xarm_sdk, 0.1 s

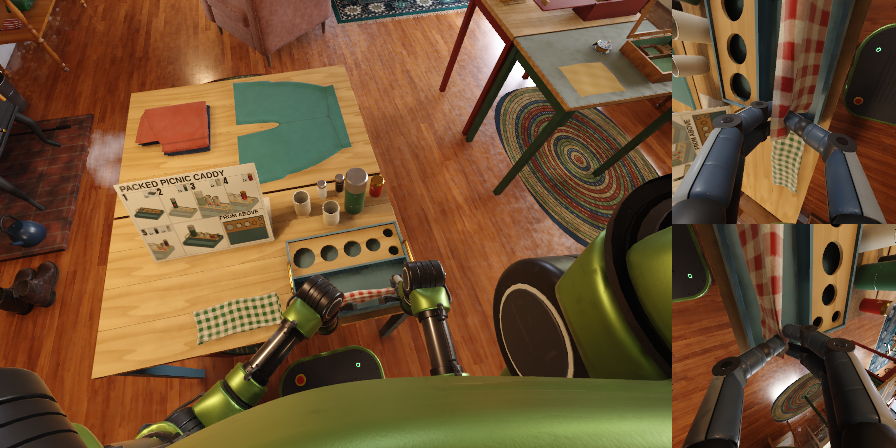R 296 -248 934, 48 -1 -88, 88 -3 48, 0, tips 0 -6 143, 12 7 145, -12 6 146. L 304 -23 935, 47 -1 -88, -88 3 -47, 0, tips 0 6 143, 12 -7 145, -12 -7 145. Base. Camera 93 -15 1814, 45 -11 -89, -23 -97 0
right.set_servo_cartesian([295.7, -247.8, 933.9, 151.5, -0.2, 88.0])
right.set_gripper_position(0)
right.move_thumb(0.0, -6.1, 143.3)
right.move_index(11.5, 6.9, 145.4)
right.move_middle(-11.5, 6.1, 145.7)
left.set_servo_cartesian([303.9, -23.5, 934.6, -151.7, 0.1, -91.8])
left.set_gripper_position(0)
left.move_thumb(0.0, 6.0, 142.6)
left.move_index(11.5, -6.6, 145.3)
left.move_middle(-11.5, -6.8, 145.0)
base.move(0.0, 0.0, 0.0)

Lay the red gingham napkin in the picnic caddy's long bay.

right.set_servo_cartesian([277.5, -249.9, 886.9, 159.1, -0.2, 87.9])
right.move_thumb(0.0, 3.0, 138.7)
right.move_index(11.5, -0.4, 142.0)
right.move_middle(-11.5, -3.8, 141.4)
left.set_servo_cartesian([286.9, -26.0, 887.1, -159.4, 0.1, -92.3])
left.move_thumb(0.0, -2.9, 138.3)
left.move_index(11.5, 1.2, 142.0)
left.move_middle(-11.5, 1.2, 141.6)
base.move(-0.1, -0.1, 0.0)
